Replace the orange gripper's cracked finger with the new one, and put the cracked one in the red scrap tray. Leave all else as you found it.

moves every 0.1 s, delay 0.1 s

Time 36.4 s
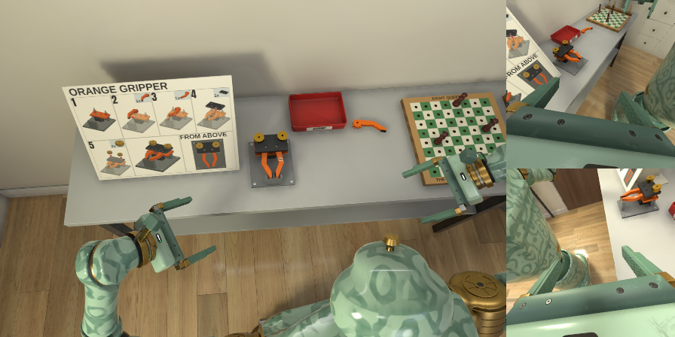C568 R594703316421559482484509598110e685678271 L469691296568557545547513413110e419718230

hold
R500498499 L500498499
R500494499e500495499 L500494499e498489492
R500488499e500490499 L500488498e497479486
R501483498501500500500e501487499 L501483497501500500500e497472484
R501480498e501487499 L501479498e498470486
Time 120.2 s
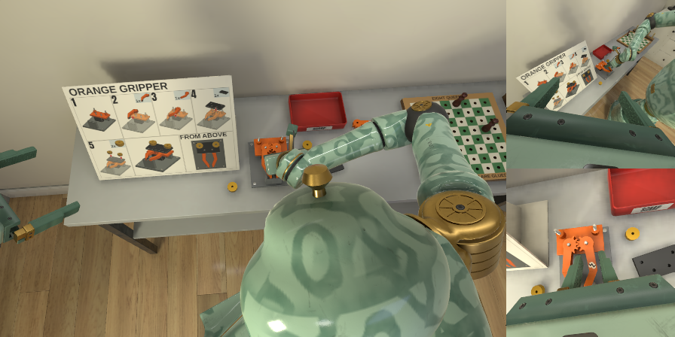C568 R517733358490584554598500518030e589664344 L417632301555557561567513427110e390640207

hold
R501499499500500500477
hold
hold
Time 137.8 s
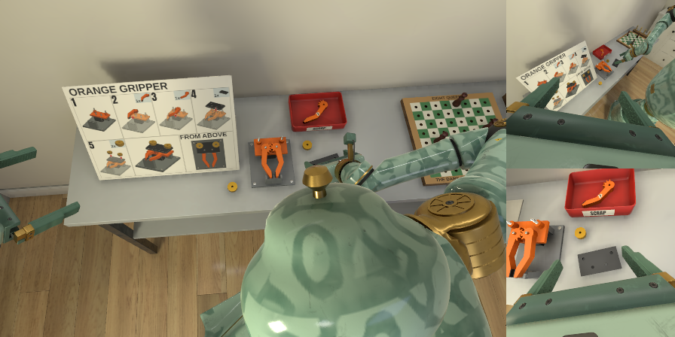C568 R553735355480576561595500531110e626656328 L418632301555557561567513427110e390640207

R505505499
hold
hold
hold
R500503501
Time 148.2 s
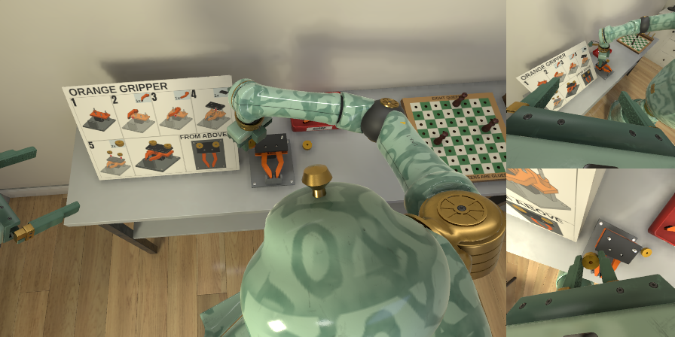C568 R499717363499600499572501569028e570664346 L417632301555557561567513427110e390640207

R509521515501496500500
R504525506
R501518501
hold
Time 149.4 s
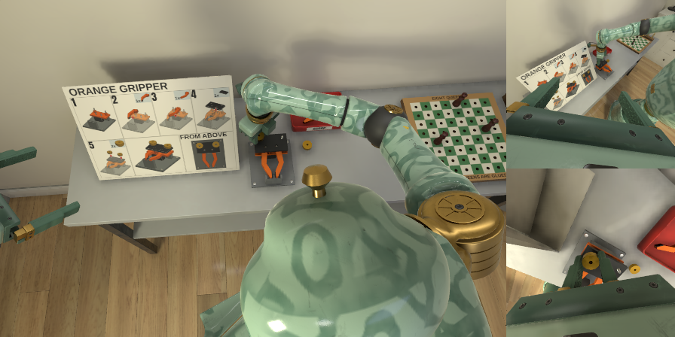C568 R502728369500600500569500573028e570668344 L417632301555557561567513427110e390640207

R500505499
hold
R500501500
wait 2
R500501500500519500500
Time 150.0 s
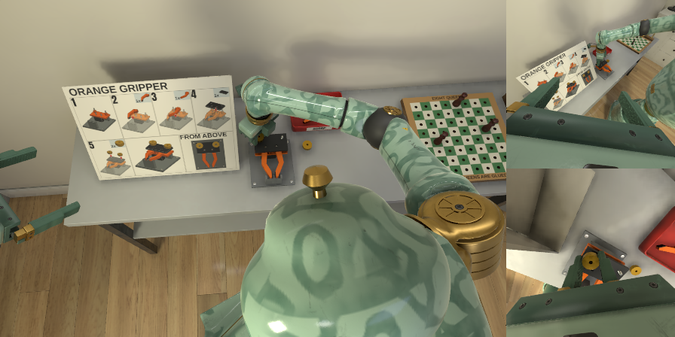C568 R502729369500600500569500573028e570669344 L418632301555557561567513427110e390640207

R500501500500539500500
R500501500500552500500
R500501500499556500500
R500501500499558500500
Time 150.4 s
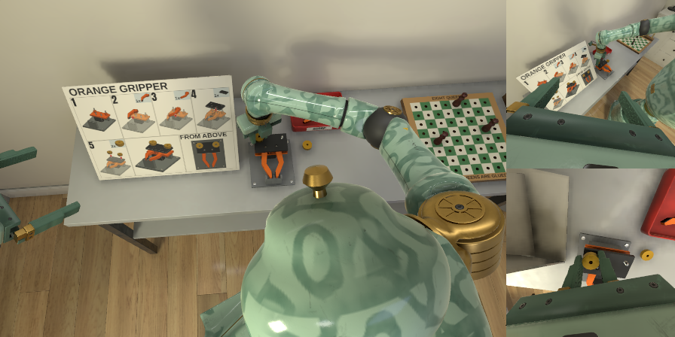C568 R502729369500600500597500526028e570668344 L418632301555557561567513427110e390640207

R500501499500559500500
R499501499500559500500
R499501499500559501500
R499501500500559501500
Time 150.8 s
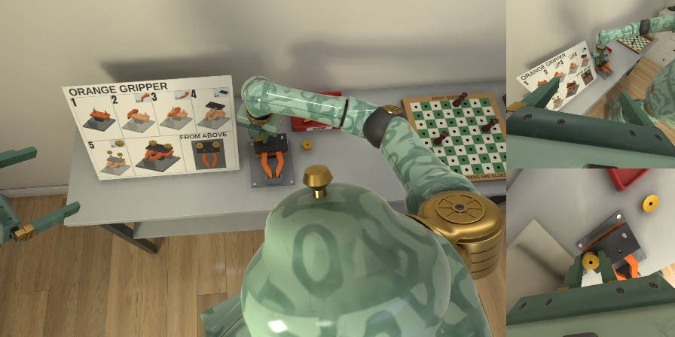C568 R503729369500600500584500446028e570668344 L418632301555557561567513427110e390640207

R499501500499559501500
R498501500500559501500e499503498
R498501500500559500500
R498501500500558501500
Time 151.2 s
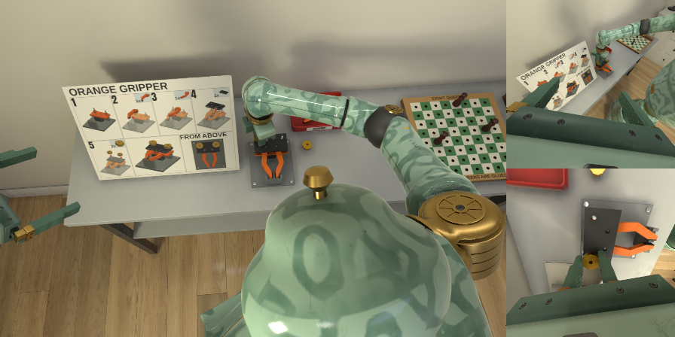C568 R503729369500600500516500401028e570668344 L418632301555557561567513427110e390640207

R498501501500559501500
R498501501500559501500
R498501501500559501500
R498501501500559501500
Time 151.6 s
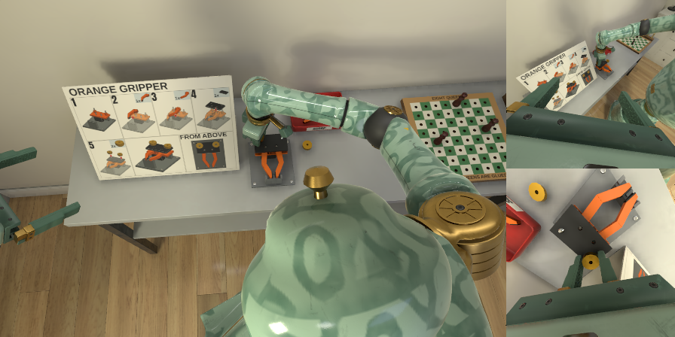C568 R503729369500600500438500422028e570668344 L418632301555557561567513427110e390640207

R498501502500559501500
R499501502500560501500
R499501502500559501500
R499501502500555501500
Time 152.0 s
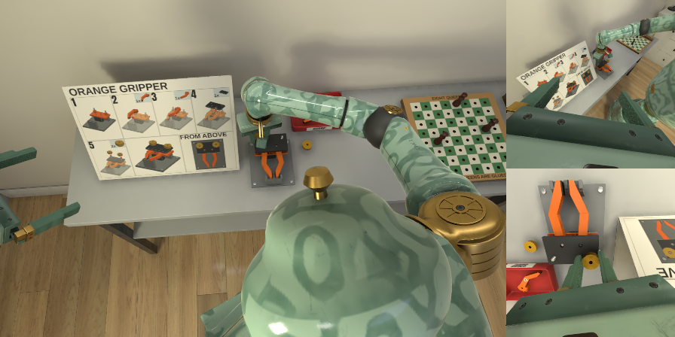C568 R503729368500600500400500495028e570668344 L418632301555557561567513427110e390640207

R499501502500548501510
R499501502500530501500
R499501501500513501500
hold
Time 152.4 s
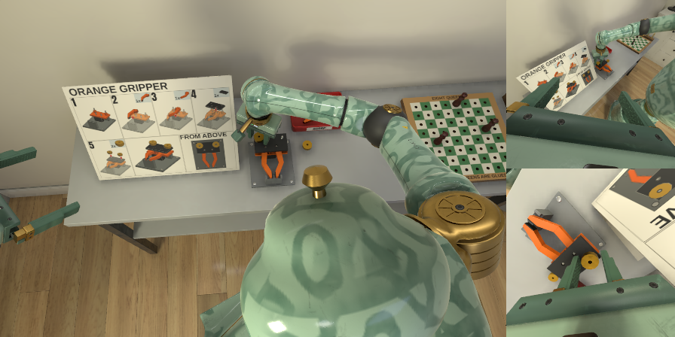C568 R502730369500600500412500548038e570668344 L417632301555557561567513427110e390640207

hold
R501499500
hold
hold
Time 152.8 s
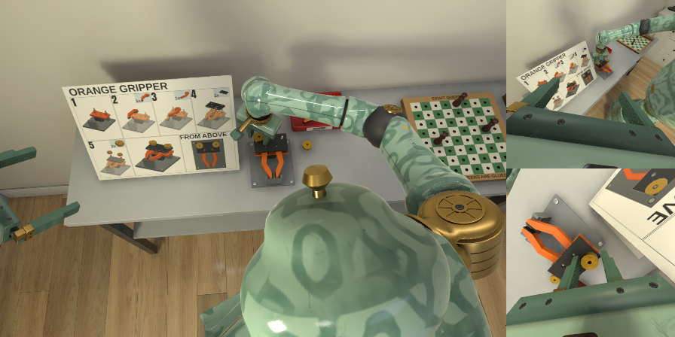C568 R502730369499600500413499549038e570668344 L417632301555557561567513427110e390640207

hold
R500499499500480500500
R500499499500460500500
R500499500501448500500
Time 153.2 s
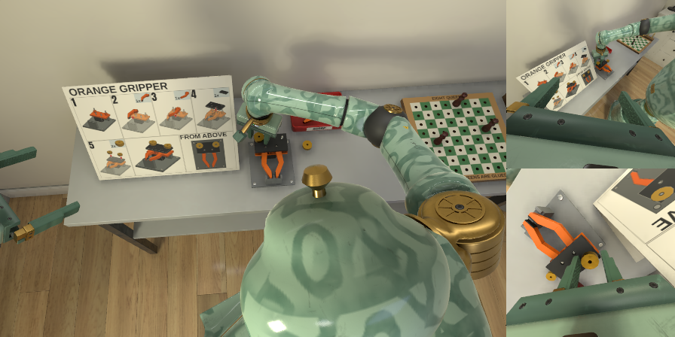C568 R502729369499600500403499524038e570668344 L417632301555557561567513427110e390640207

R500500500501445500500
R501500499500442500500
R501500499500441499500
R500499500501442500500
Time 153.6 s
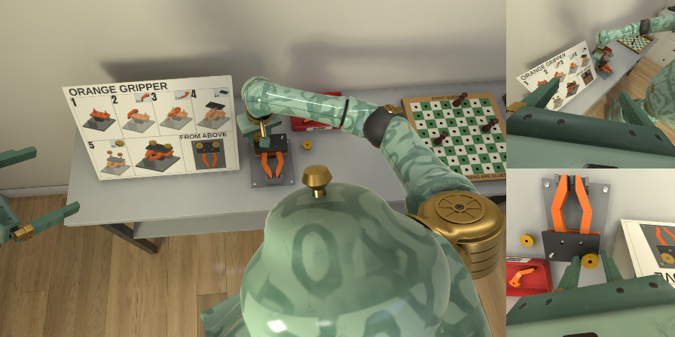C568 R502729369500600500416500445038e570668344 L417632301555557561567513427110e390640207

R500499500501442500500
R501500500500442500500
R501500499500442499500
R500500499500442500500
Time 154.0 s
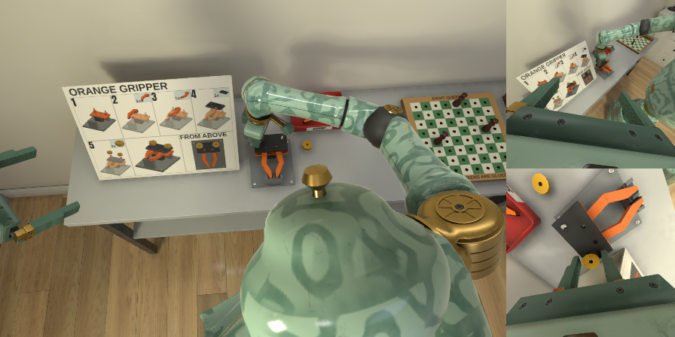C568 R503729369500600500484500401038e570668344 L417632301555557561567513427110e390640207

R500499500501442500500
R500499500501442500500
R500499500500442500500
R500500500500442500500
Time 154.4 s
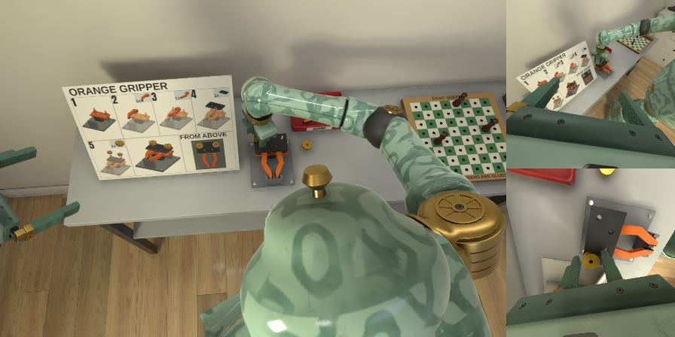C568 R502729369500600500562500422038e570668344 L417632301555557561567513427110e390640207

R501500500500441500500
R501500499501441500500
R501499499501442500500
R500499499500443500500
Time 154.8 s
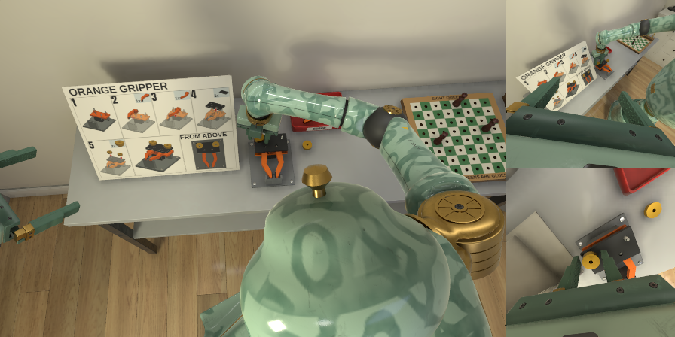C568 R502729369500600500600500495038e570668344 L417632301555557561567513427110e390640207

R500500500500443500500
R500500500500446500500
R501500500500452500480
R500499500500470500500
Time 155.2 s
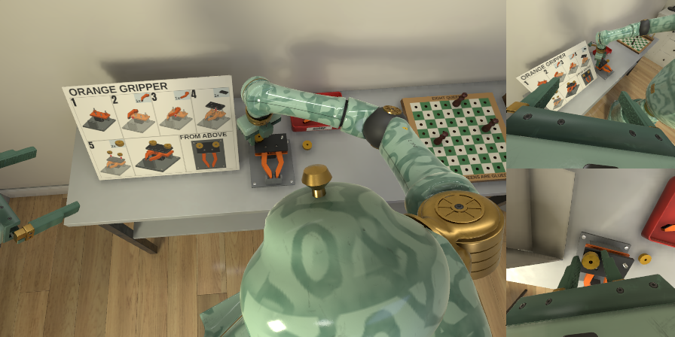C568 R503729369500600500576500566029e570668344 L417632301555557561567513427110e390640207

hold
hold
R500499500500503501500
R500499500500519501500
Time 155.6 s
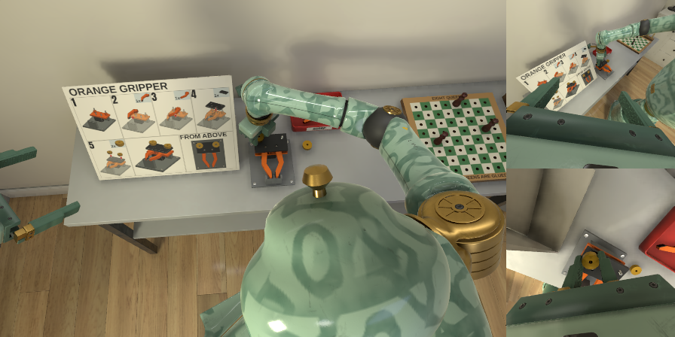C568 R502729369500600500569500572028e570668344 L417632301555557561567513427110e390640207

R500499500500538500500
R500499499500551500500
R500499499500555500500e500503498
R500499499500557500500
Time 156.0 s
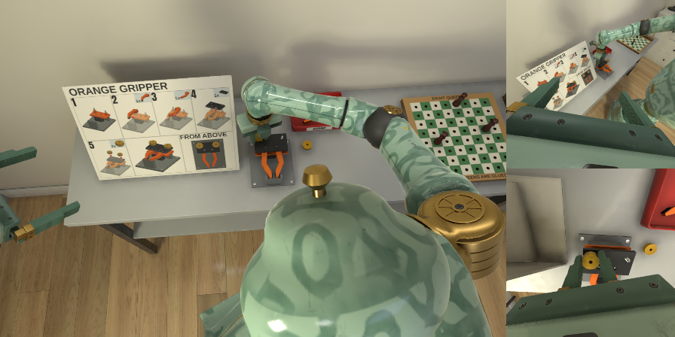C568 R503729369500600500599500515028e570669344 L417632301555557561567513427110e390640207

R500499499500558500500
R500499499500558500500
R500499499500558500500
R500499499500559500500
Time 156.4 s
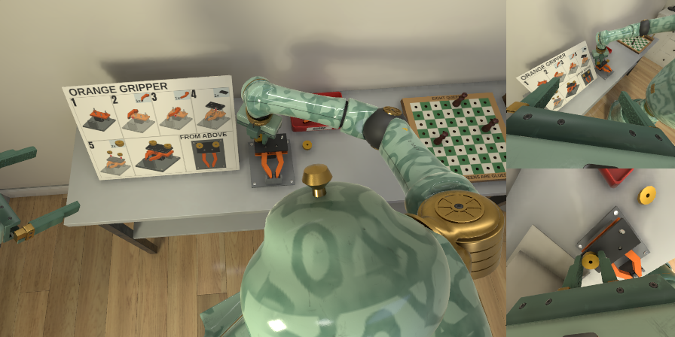C568 R503729369500600500578500437028e570669343 L417632301555557561567513427110e390640207

R500499500500559500500
R500499500500558501500
R500499500500558501500
R500499500500558500500
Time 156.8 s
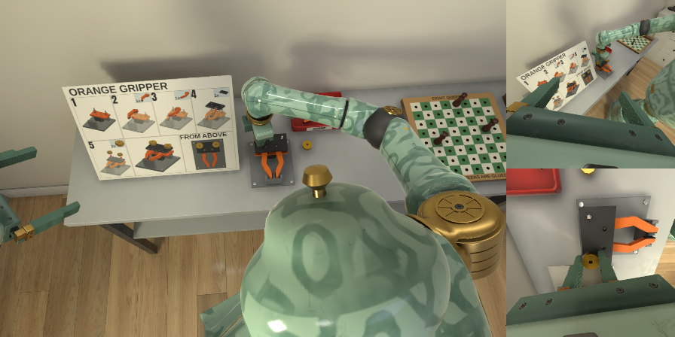C568 R503729369500600500505500400028e570669344 L417632301555557561567513427110e390640207

R500499500500558500500
R500500500500558500500
R500500500500558500500
R500500500500558501500
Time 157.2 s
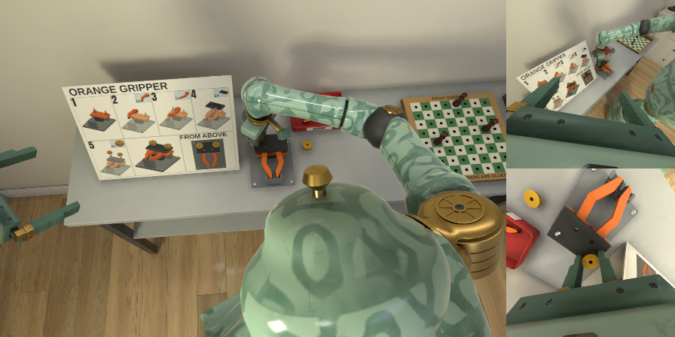C568 R503729369500600500429500429028e570668344 L418632301555557561567513427110e390640207

R500500500500559501500
R500500500500558500500
R500500500500558501500
R500500500500554501500
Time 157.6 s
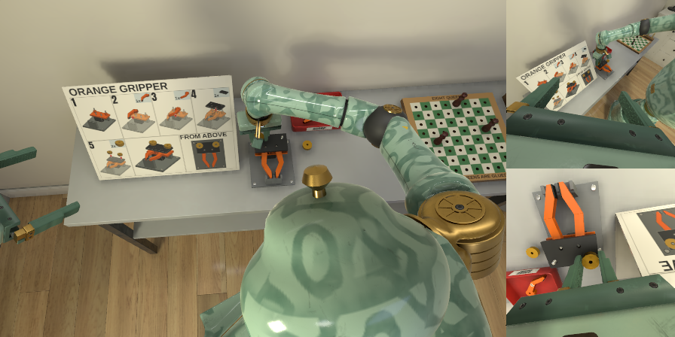C568 R503729369500600500400500505028e570668344 L417632301555557561567513427110e390640207

R500500500500548501510
R500500500500530501500
R500500500500512500500
hold
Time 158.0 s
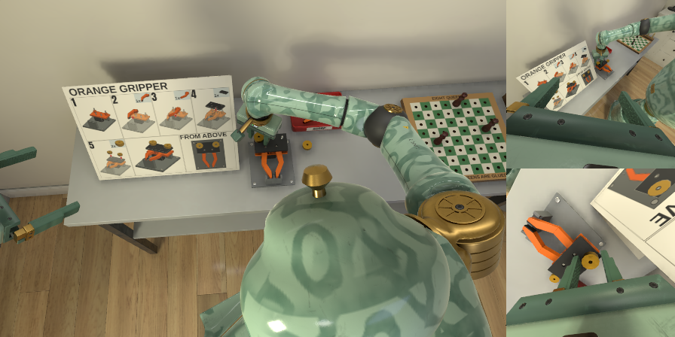C568 R503730369500600500413500549038e570668344 L417632301555557561567513427110e390640207

R500499499
hold
hold
hold
R500499500500480500500
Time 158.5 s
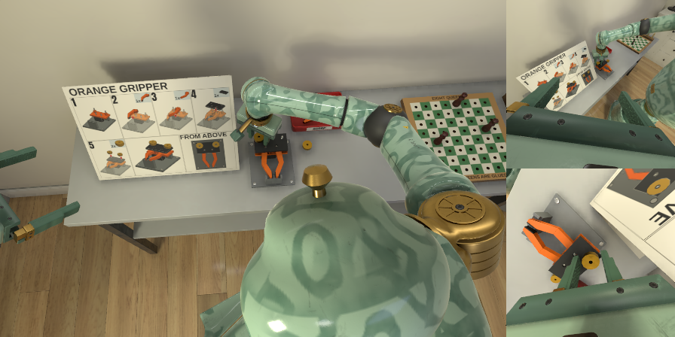C568 R503729369500600500413500549038e570668344 L417632301555557561567513427110e390640207

R500499500500460500500
R500500500500448500500
R500500500500445500500
R500500500500443500500
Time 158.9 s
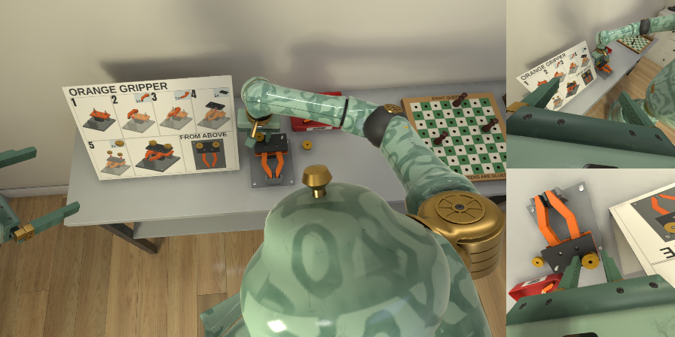C568 R502730369500600500401500484038e570668344 L417632301555557561567513427110e390640207

R500499499500442500500
R500499499500442500500
R501499500500442500500
R501500500500442500500
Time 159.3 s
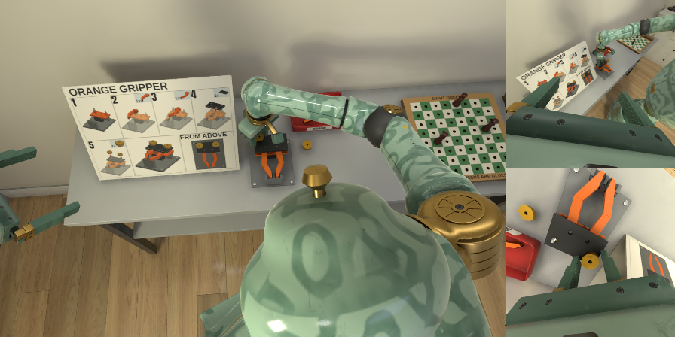C568 R502729369500600500445500416038e570668344 L417632301555557561567513427110e390640207

R501500500500441500500
R500500500501442500500
R500500499501442500500
R500500499500441500500
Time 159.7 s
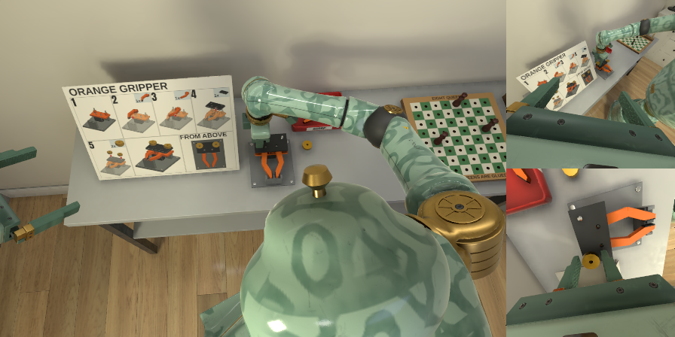C568 R502729369500600500525500403038e570668344 L417632301555557561567513427110e390640207

R500499500500442500500
R500499500501442500500
R500499500501441500500
R501500500500442500500
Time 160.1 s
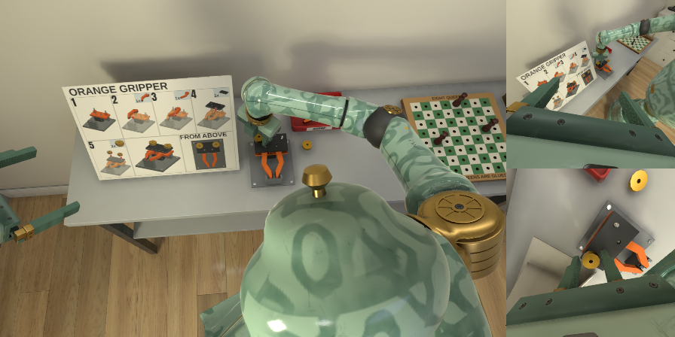C568 R502729369500600500589500455038e570668344 L417632301555557561567513427110e390640207

R501500500500442500500
R500500499500442500500
R500500499501442500500
R500499500501446500500
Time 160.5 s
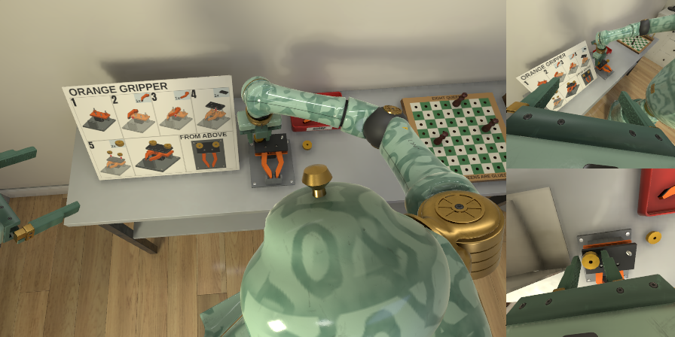C568 R502729369500600500593500536038e570668344 L417632301555557561567513427110e390640207

R501499500500453500480
R501499500500470500500
R500500500
hold
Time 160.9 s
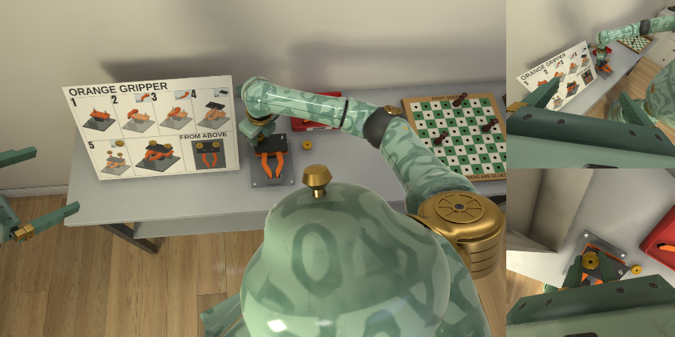C568 R503729369500600500568500573029e570668344 L417632301555557561567513427110e390640207

R500500500500503500500
R500500500500520500500
R500500500500538500500
R500500500500551500500e500503498
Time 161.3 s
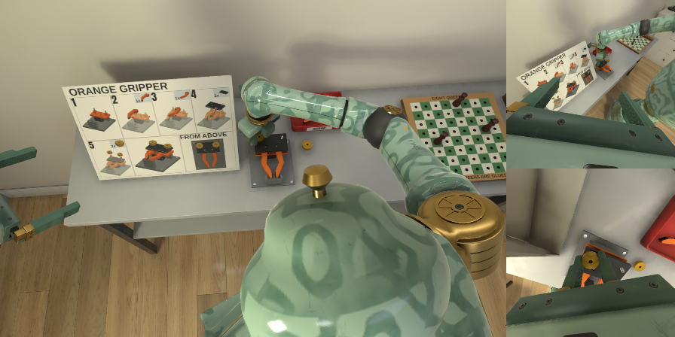C568 R503729369500600500585500552028e570668344 L418632301555557561567513427110e390640207

R500500500500556500500
R500500500500557500500
R500500500500557500500
R500500500500559500500
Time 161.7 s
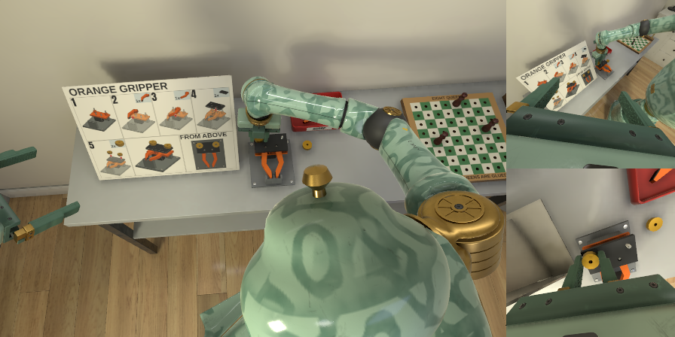C568 R503729369500600500599500484028e570669343 L418632301555557561567513427110e390640207

R500500500500559500500
R500500500500558501500
R500500500500558501500
R500500500500558500500
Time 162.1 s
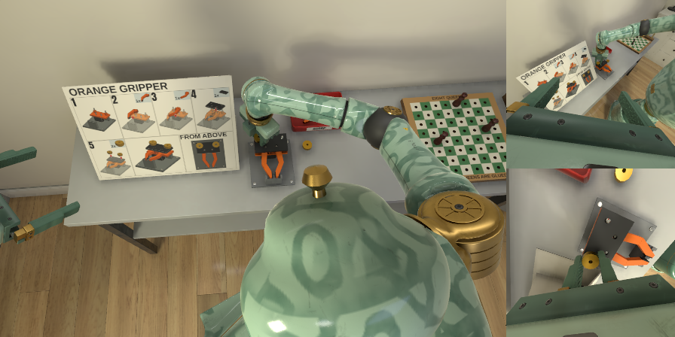C568 R503729369500600500545500411028e570669344 L417632301555557561567513427110e390640207

R500500500500558500500
R500500500500558500500
R500500500500558500500
R500500500500558501500
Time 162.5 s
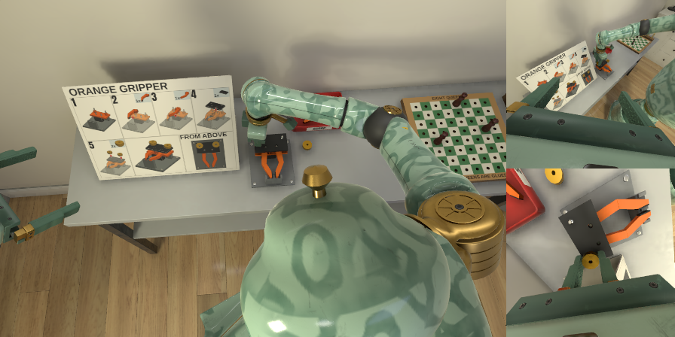C568 R503729369500600500464500407028e570668344 L417632301555557561567513427110e390640207

R500500500500559501500
R500500500500559500500
R500500500499559500500
R500500500499558501500
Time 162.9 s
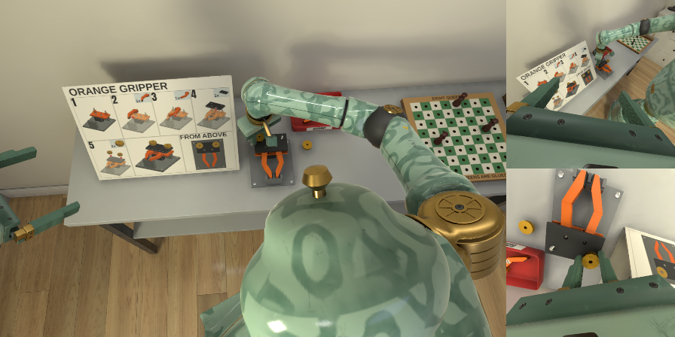C568 R503729369500600500406500465028e570668344 L417632301555557561567513427110e390640207

R500500500500557501500
R500500500500554501500e500503498
R500500500500548500510
R500500500500530500500
